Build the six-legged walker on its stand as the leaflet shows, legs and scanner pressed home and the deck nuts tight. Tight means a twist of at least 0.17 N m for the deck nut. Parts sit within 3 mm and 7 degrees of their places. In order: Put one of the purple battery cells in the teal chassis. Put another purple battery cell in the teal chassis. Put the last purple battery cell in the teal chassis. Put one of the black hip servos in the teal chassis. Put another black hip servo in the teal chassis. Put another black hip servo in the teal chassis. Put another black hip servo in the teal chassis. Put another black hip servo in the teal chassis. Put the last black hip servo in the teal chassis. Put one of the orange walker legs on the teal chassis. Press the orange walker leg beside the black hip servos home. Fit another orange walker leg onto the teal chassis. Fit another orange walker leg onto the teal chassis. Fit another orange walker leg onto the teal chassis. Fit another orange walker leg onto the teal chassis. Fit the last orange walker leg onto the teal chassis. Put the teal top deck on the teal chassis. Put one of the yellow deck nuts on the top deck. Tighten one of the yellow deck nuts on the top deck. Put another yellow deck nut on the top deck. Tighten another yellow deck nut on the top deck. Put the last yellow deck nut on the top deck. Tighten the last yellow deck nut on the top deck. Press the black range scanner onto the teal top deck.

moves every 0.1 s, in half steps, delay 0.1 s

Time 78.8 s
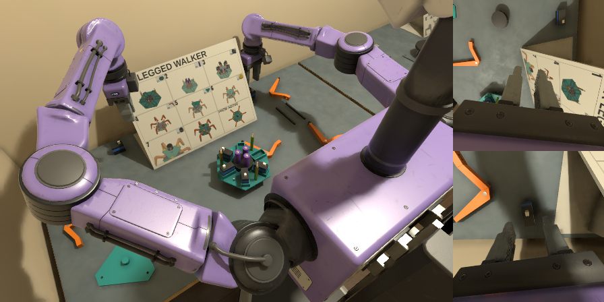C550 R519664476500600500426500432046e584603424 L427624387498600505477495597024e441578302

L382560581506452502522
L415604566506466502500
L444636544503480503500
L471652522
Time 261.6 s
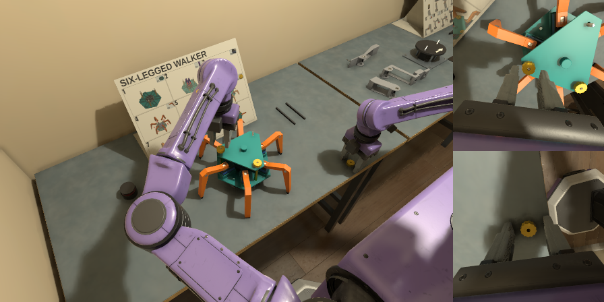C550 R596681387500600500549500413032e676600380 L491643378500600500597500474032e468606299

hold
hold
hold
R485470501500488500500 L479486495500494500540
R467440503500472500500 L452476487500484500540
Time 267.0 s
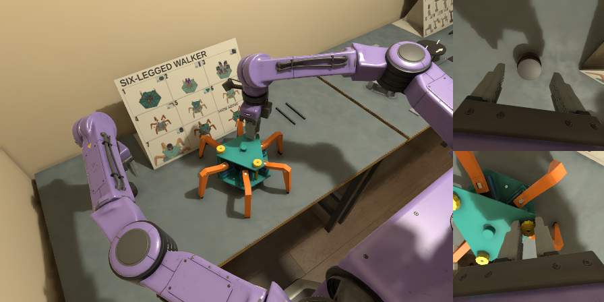C550 R515651393501600499552500586023e598591389 L419668361501600500562500578074e463613289

R502502501503642497500
R502502501503642497500
R502500501503642497500e490460481
R502500501503640497500
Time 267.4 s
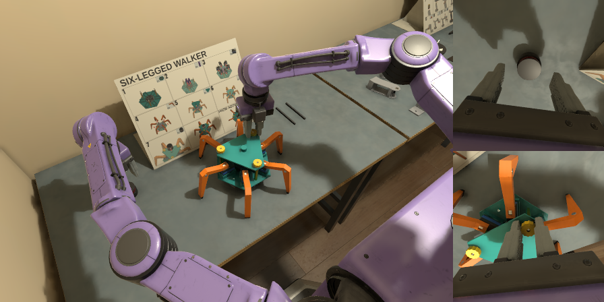C550 R515651394500600499599500517023e598584387 L419668361501600500562500578074e463613289

R502500501504640495500
R500500500504640495500e481462474
R500500500504642495500
R499500502501642496500
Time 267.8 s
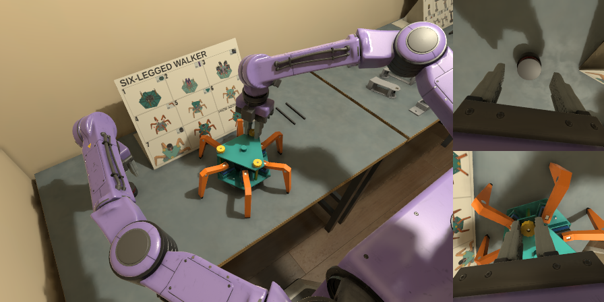C550 R516651393501600500578499437023e596577383 L419668361501600500562500578074e462613289

R499500502503642497500
R499500502503640497500e482470468
R499500502503640497500
R499500502503642497500
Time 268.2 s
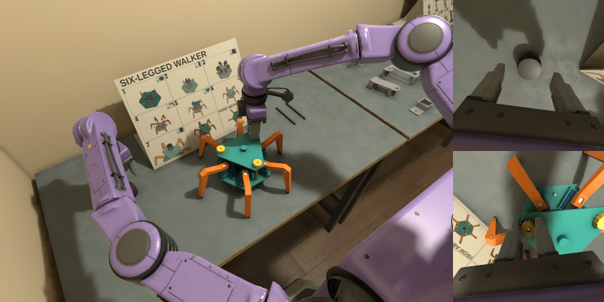C550 R516651393502600499504499400023e593571378 L419668361501600500562500578074e463613289

R499500502505642498500
R499500502505642498500
R499500502507640498500e480472459
R501500503508640496500
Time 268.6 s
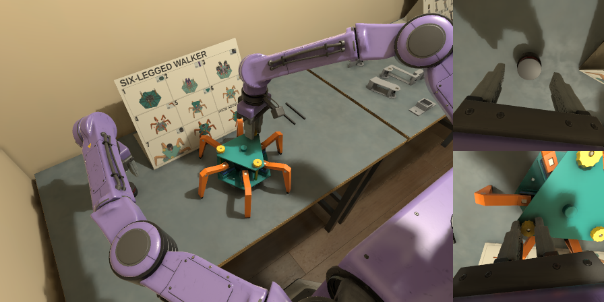C550 R516651393502600498427500432023e589566371 L419668361500600500562500578074e463613289

R501500503506642496500
R501500503506642496500
R501500503506642496500
R501500503506640496500e480492465
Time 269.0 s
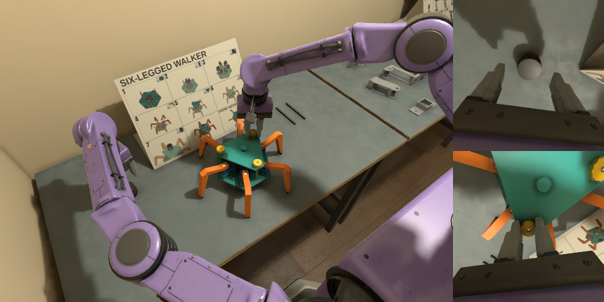C550 R515651393502600498401502510023e585562364 L419668361501600500562500578074e463613289

R501500503506640496500
R501500503503640497500e484498473
R501500503503642497500e484498473
R501500503503634497500e490500481
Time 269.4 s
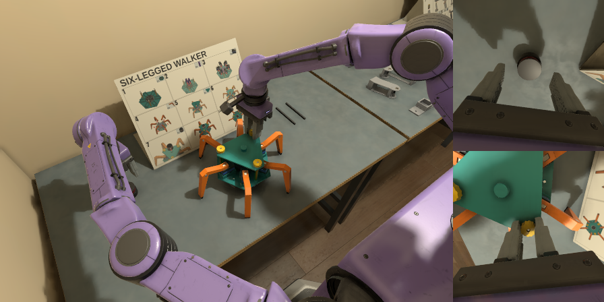C550 R515651393502600499442502581023e582561358 L419668361501600500562500578074e463613289

R501500503503594497500
R501498503503548499500
R501498503503514499500
hold
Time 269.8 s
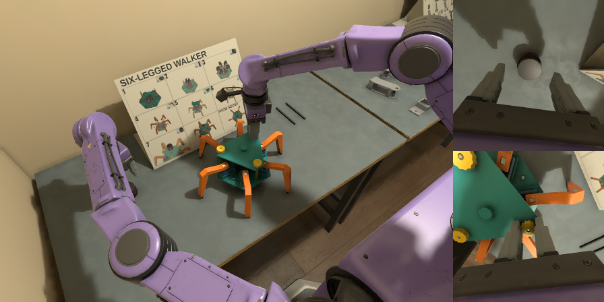C550 R515651393502600498491502600023e580561356 L419668361501600500562500578074e463613289

hold
R502500501501500498500
hold
hold
hold
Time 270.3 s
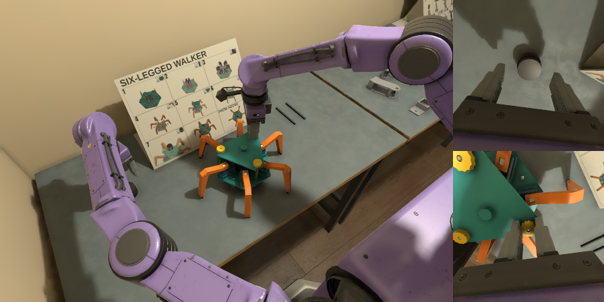C550 R515651393502600498492502600023e580561356 L419668361501600500562500578074e463613289

R500500500
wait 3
R500500500500500500510
R501500503499496502509
R501500503501484503500
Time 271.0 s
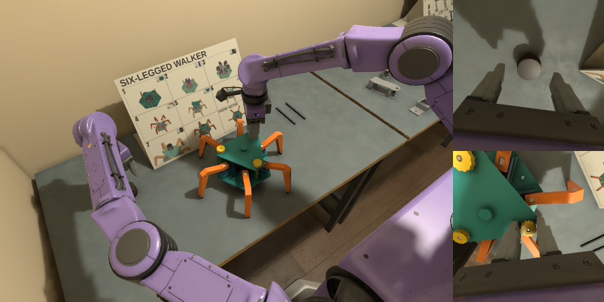C550 R515651393502600498492502600033e580561356 L419668361501600500562500578074e463613289

R502500501499444502500
R501498498499402502500
R500500500497370501500
R500500500497358501500
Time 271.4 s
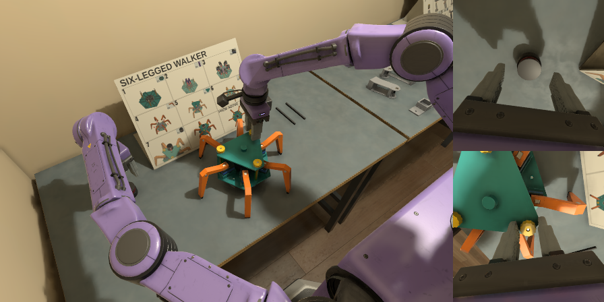C550 R515651393502600499456502590032e582561358 L419668361501600500562500578074e462613289

R501500503497356501500e526514547
R502500501497356501500
R500500500497358501500
R500500500497358501500e525522545
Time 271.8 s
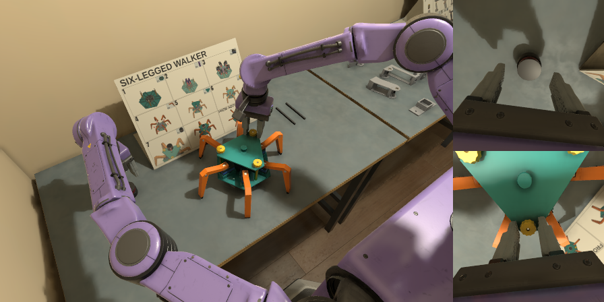C550 R516651394502600499403502524032e586563365 L419668361501600500562500578074e462613289

R500498500497358501500
R500500500497356501500
R500500500497356501500e521530541
R500500500497356501500
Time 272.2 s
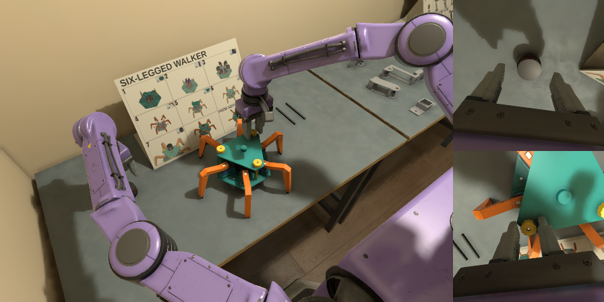C550 R515651394502600499419501442032e590566372 L419668361501600500562500578074e463613289

R500500500497358501500
R500500500497358501500e518536534
R501500498497356501500
R502500501497356501500
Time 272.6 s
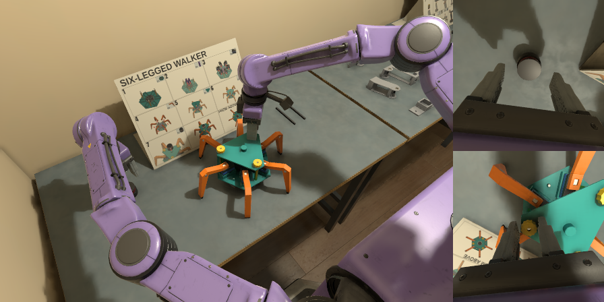C550 R515651394502600499492499400032e594572379 L419668361501600500562500578074e463613289

R502500501497356501500e513540528
R500500500498358499500
R500500500497358501500e510544525
R500500500497358501500
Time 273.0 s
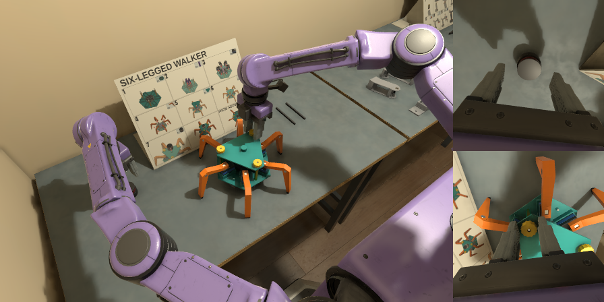C550 R516651394502600499571498429032e596579384 L419668361501600500562500578074e462613289

R500500500497356501500e510544520
R500500500497356501500
R500500500497356501500
R500500500497364501500e506540513
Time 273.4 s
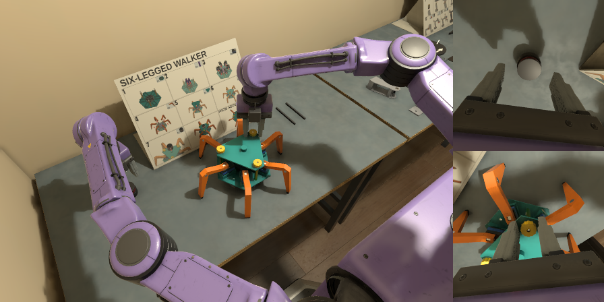C550 R515651394502600499600498508032e598586387 L419668361501600500562500578074e462613289

R501502498497404501500
hold
hold
hold
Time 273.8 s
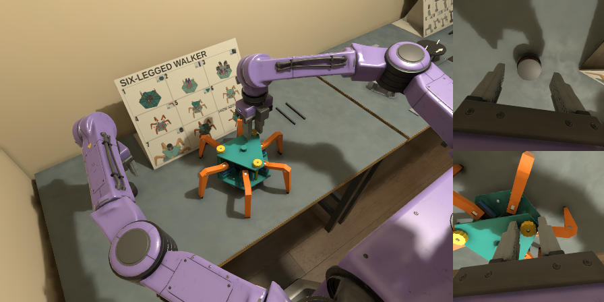C550 R516651394502600499582499558032e598592389 L419668361501600500562500578074e462613289

R500498500
R500498500502500501477
R500498500502504501500
R500500500500514500500
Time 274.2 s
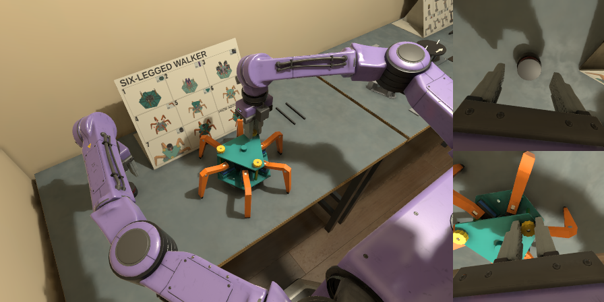C550 R515651394502600499582499558023e598591389 L419668361501600500562500578074e463613289

R500500500500552500500
R500500500503594499500e496474492
R500500500503626499500
R500500500503636497500
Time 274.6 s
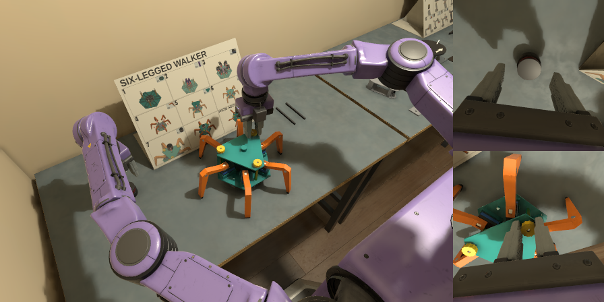C550 R515651394501600499597499525023e598589388 L419668361501600500562500578074e463613289

R500500500503638497500e491460482
R500500500504638495500
R500500500504640495500e488464479
R500500500503640497500
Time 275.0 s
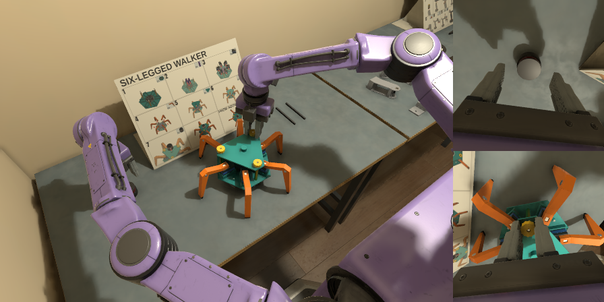C550 R516651394501600499584498445023e597582386 L420668361500600500562500578074e463613289

R500500500503640497500
R500500500503638497500e484464473
R499500502503638497500
R499500502503638497500
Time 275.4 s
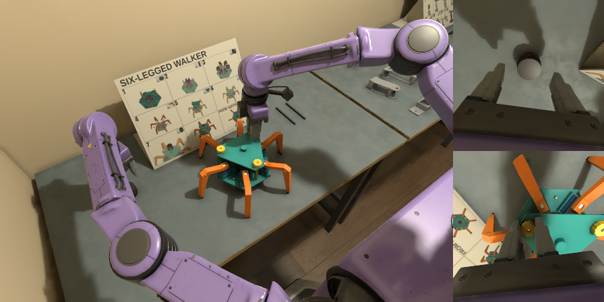C550 R516651393502600499515499401023e595575382 L419668361501600500562500578074e463613289

R499500502503640499500e482466468
R499500502503640497500
R499500502505640498500
R499500502505638498500e479472463
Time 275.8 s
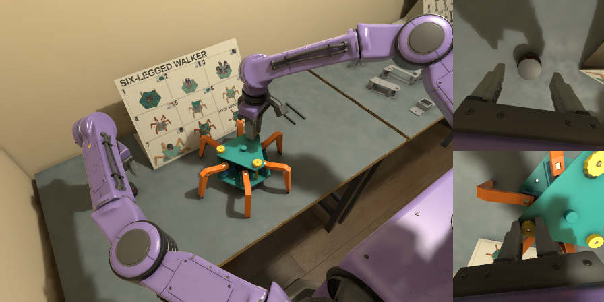C550 R516651393502600498436499423023e592570377 L419668361500600500562500578074e463613289

R499500502505638498500
R499498504505638498500
R501498504504640495500
R501498504504640495500e473480457
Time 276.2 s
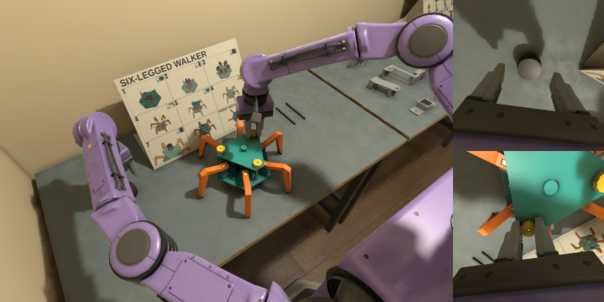C550 R515651393501600498400501496023e589565370 L419668361500600500562500578074e463613289

R501498503504640495500
R501498503504638495500
R501498503504638495500
R501498503504630495500e474496459
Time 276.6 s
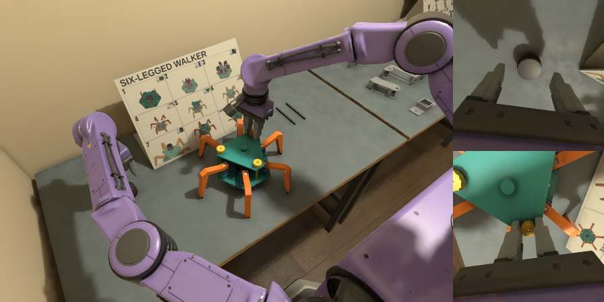C550 R515651393501600498430502572023e585561363 L419668361501600500562500578074e463613289

R501498503503592497500
hold
R501498503501514498500
hold
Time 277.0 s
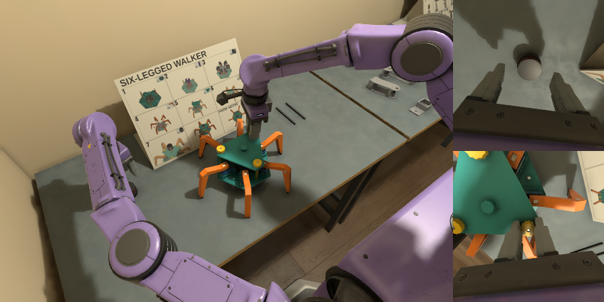C550 R515651393501600498474502597023e581561357 L419668361501600500562500578074e463613289

hold
R500500500500500500500
hold
hold
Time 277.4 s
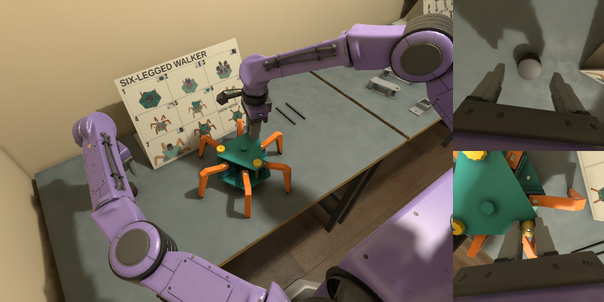C550 R515651393501600499476502597023e581561357 L419668361501600500562500578074e463613289

hold
R500500500500500500500
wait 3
R500500500500500500510
R501500503500496500509
R501498503501484498500
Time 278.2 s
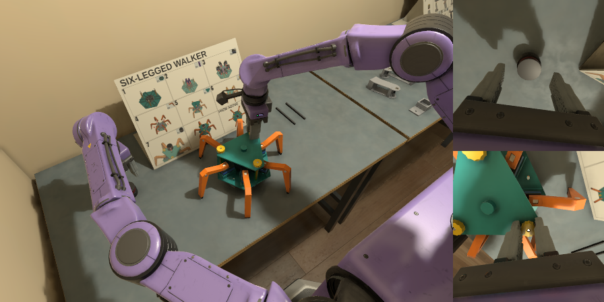C550 R515651393501600499476502597025e581561357 L419668361501600500562500578074e462613289

R502498501500444500500
R502498501498400499500
R502500501497370501500
R500500500497358501500e526512545
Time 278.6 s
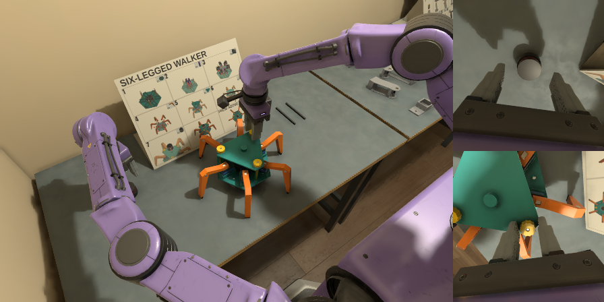C550 R515651394502600499450502587032e582561359 L419668361501600500562500578074e463613289

R500500500497356501500
R500500500497356501500
R500500500496358501500
R501500498496358501500e525524545
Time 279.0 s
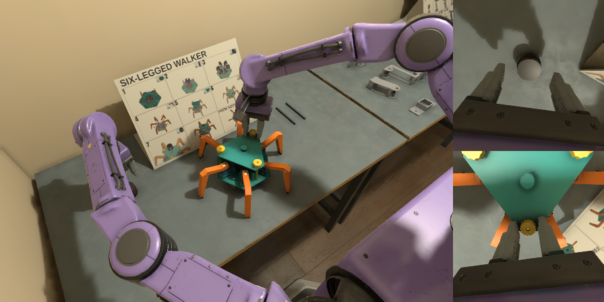C550 R515651394502600499402502519032e587563367 L419668361501600500562500578074e462613289

R500500500497358501500
R500500500497356501500
R502500501497356501500e522532540
R501500498497356501500
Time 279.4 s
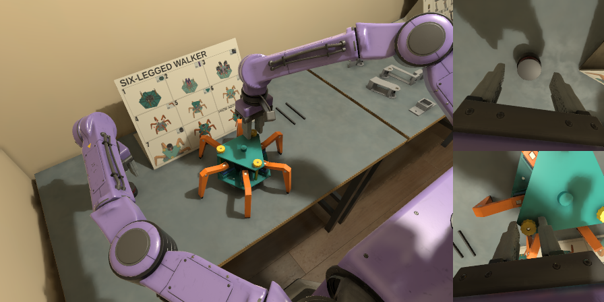C550 R515651394502600499422501437032e591567374 L419668361501600500562500578074e463613289

R500500500497358501500
R500500500497358501500e516538533
R500500500497356501500
R500500500496356501500
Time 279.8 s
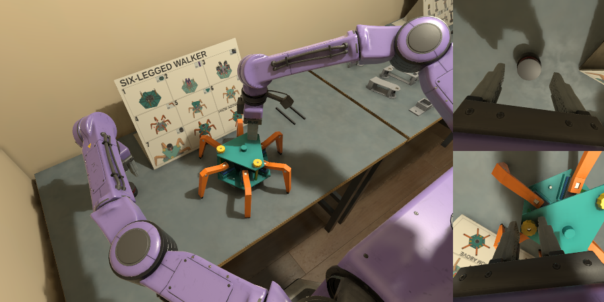C550 R515651394502600499497499400032e594573380 L419668361501600500562500578074e463613289

R500500500497356501500e512540526
R502500501497358501500
R500500500497358501500e511544523
R502500501497358501500
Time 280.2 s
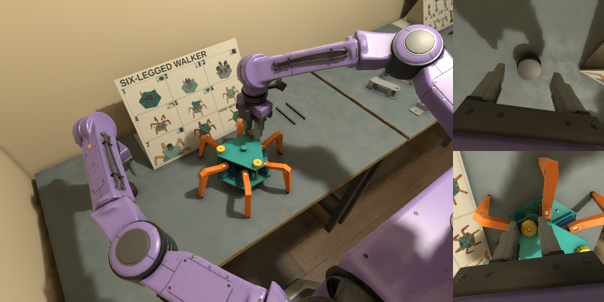C550 R515651394502600499575498434032e596580385 L419668361501600500562500578074e462613289

R500500500497356501500
R500500500497356501500e507542515
R500500500497356501500
R500502500497364501500
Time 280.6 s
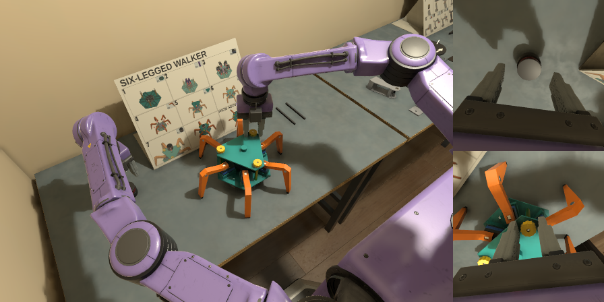C550 R515651394502600499599498514032e598587388 L419668361501600500562500578074e463613289

R500502500497406501500
R500500500499452502500
R500498500500486500500
Re502506501
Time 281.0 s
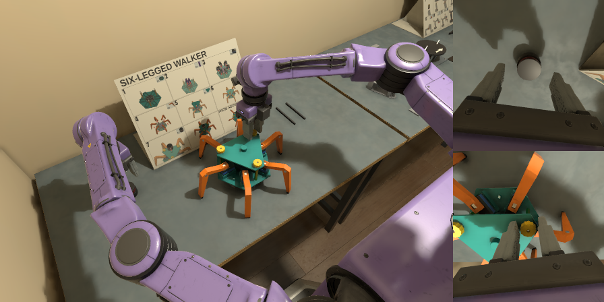C550 R515651394502600499572499569032e598592389 L419668361501600500562500578074e463613289

R501500498500500500500
hold
hold
R500500500500504500477
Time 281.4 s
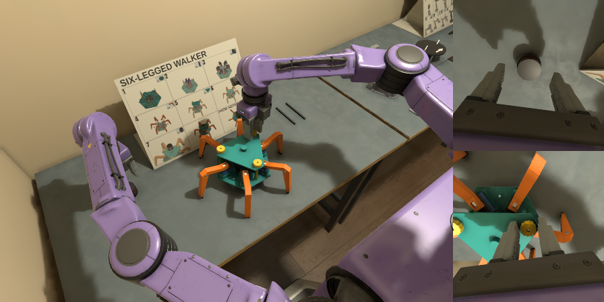C550 R515651394502600499571499570032e598593389 L419668361501600500562500578074e463613289

R500500500500514500500
R500500500501554498500
R500500500503600499500e498474493
R500500500503632499500
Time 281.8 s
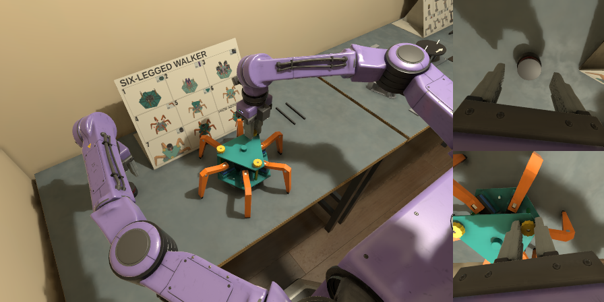C550 R515651394502600499578499563023e598592389 L419668361501600500562500578074e463613289

R500500500503644497500
R500500500503646497500e491454482
R500500500504646495500
R500500500504646495500e488460479
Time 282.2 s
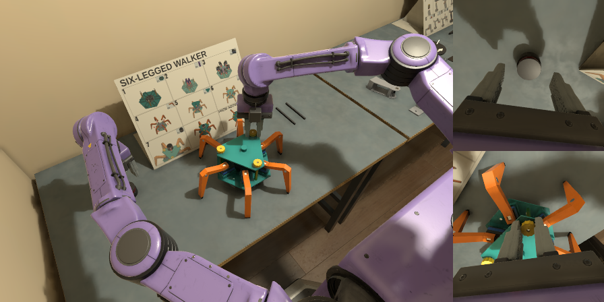C550 R516651394501600498599499486023e598585387 L420668361500600500562500578074e463613289

R500500500504646495500
R499500502503646497500e485464476
R499500502503646497500
R499500502503646497500
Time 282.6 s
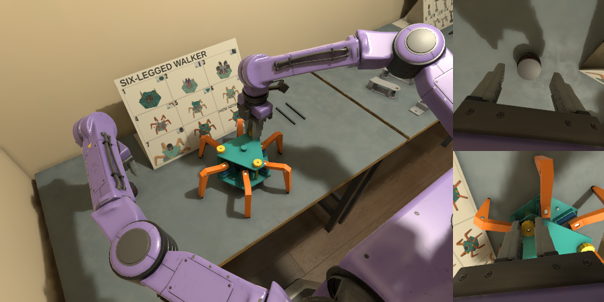C550 R516651393501600499552499414023e596578383 L420668361500600500562500578074e463613289

R499500502503646497500e482462468
R499498502503646497500
R499498502503646497500e482468468
R499498502505646498500
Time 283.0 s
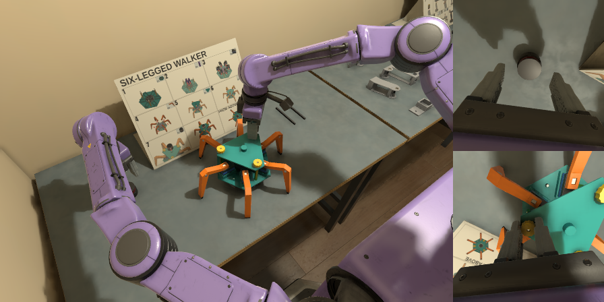C550 R516651393502600498467499406023e593571378 L419668361501600500562500578074e463613289

R499498502505646498500
R499498502505646498500e477470458
R499498502505646498500
R499498502506646496500
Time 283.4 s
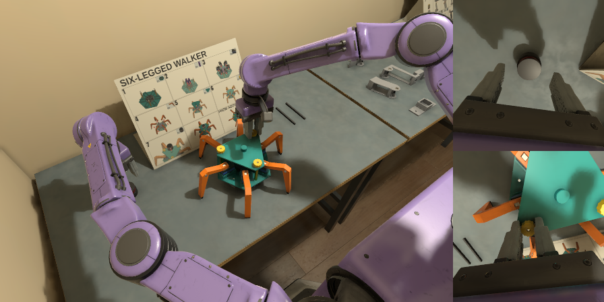C550 R516651393501600498406500466023e590566372 L419668361501600500562500578074e463613289

R501498503504646495500e472480452
R501498503504646495500
R501498503504646495500
R501498503504646495500e472492454
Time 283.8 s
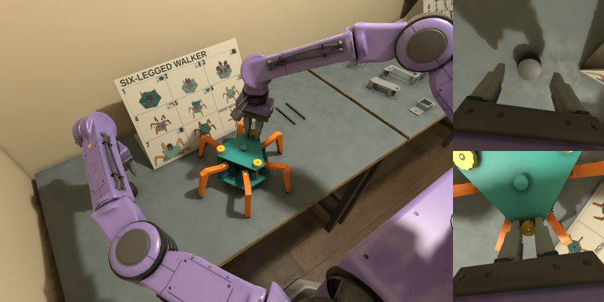C550 R515651393501600498414502551023e586562364 L419668361501600500562500578074e463613289

R501498503503638497500
R501498503503598497500
hold
hold
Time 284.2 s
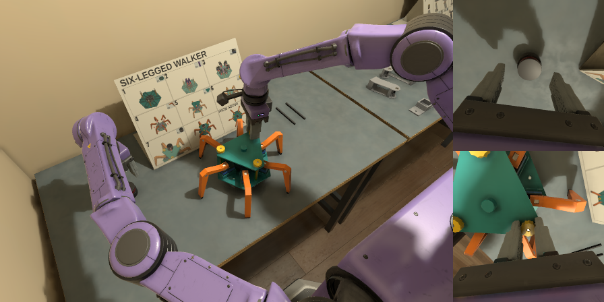C550 R515651393501600498478502597023e581561357 L419668361501600500562500578074e463613289

hold
hold
R500500500500500500500
hold
hold
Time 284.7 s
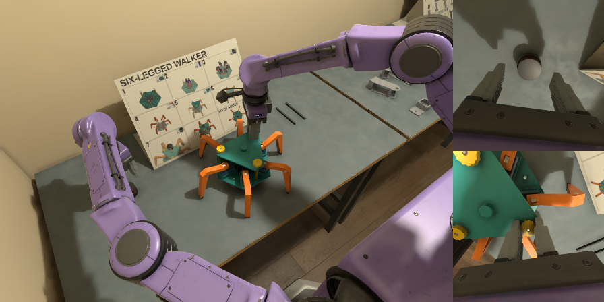C550 R515651393501600498484502599023e581561356 L419668361501600500562500578074e463613289

hold
R501498503500494500510
R501498503501484498509
R502498501500444500500
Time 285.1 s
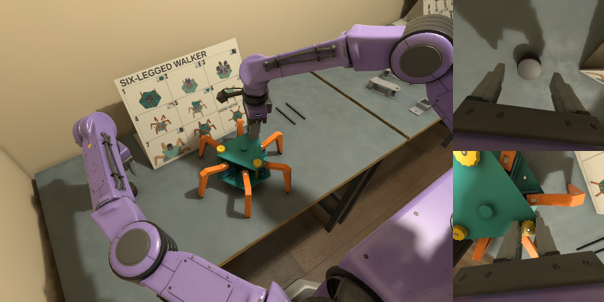C550 R515651394501600499484502599033e581561356 L419668361501600500562500578074e462613289

R501500498498402499500
R501500498497370501500
R500500500497360501500e526512545
R502500501497356501500
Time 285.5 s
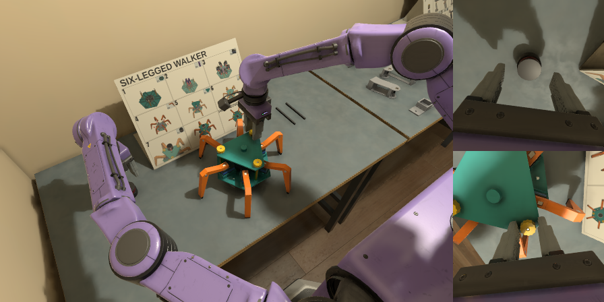C550 R515651393502600499441502580032e583561360 L419668361501600500562500578074e462613289

R502500501497356501500
R500500500497356501500
R500500500496358501500e524524547
R500500500496358501500
